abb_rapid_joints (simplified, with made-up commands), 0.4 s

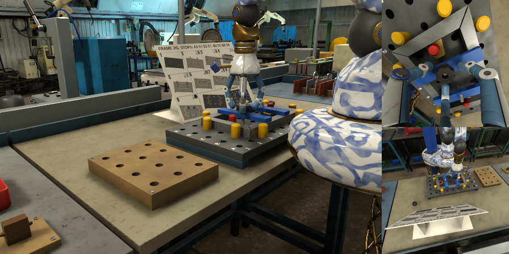R joints 16 17 -30 134 16 32 44, 292 -218 99, 0 0 -100, -21 -98 0, 56, tips 0 -36 147, 31 18 147, -31 18 147. Torso joints 594. Base. Camera 432 638 298, 2 -96 -29, -100 -1 -2
MoveAbsJ [15.9,17.0,-29.7,134.3,15.6,31.8,44.2], v10, fine, tool0;
g_MoveTo 55.9;
Set_thumb [0.0,-35.9,146.9];
Set_index [31.1,17.8,146.6];
Set_middle [-31.3,18.1,146.5];
Set_torso [594.0];
Set_base [0.0,0.0,0.0];

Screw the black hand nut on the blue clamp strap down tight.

MoveAbsJ [25.9,15.9,-18.7,134.1,9.5,31.6,1.2], v150, fine, tool0;
Set_index [31.2,17.8,146.6];
Set_middle [-31.2,18.1,146.6];
Set_base [0.0,0.1,0.0];
